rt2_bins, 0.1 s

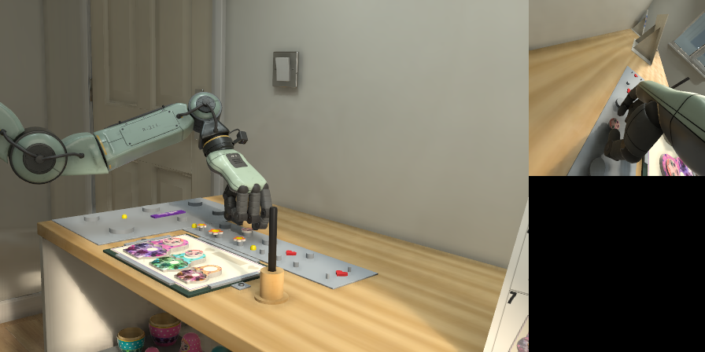R 581 -493 818, 0 0 -100, -33 -95 0, 19, tips 22 30 129, 23 82 130, 8 52 89, -13 48 80. Camera -414 -1090 1140, 86 48 -18, 49 -87 3

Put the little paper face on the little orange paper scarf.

0 128 128 126 128 128 128 214 128 128 128 128 128 128 128 128 128 128 128 128
